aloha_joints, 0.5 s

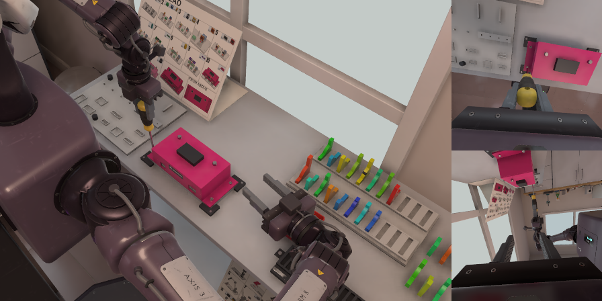R joints 86 100 -116 110 -9 70 54, 374 -269 237, 14 99 -6, -99 14 4, 50. L joints 124 35 -118 127 -68 17 3, 373 121 197, 0 0 -100, 8 -100 0, 31. Torso joints 820. Base. Camera -76 -599 1038, 46 44 -77, 69 -73 0
[2.159, 0.618, -2.058, 2.213, -1.187, 0.301, 0.049, 0.28, 1.498, 1.741, -2.019, 1.919, -0.163, 1.224, 0.938, 0.46, 0.820, 0.000, 0.000, 0.000]

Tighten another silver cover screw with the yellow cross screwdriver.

[2.109, 0.629, -2.000, 2.208, -1.237, 0.285, 1.187, 0.00, 1.499, 1.743, -2.016, 1.921, -0.166, 1.224, 0.939, 0.46, 0.818, 0.000, 0.000, 0.000]
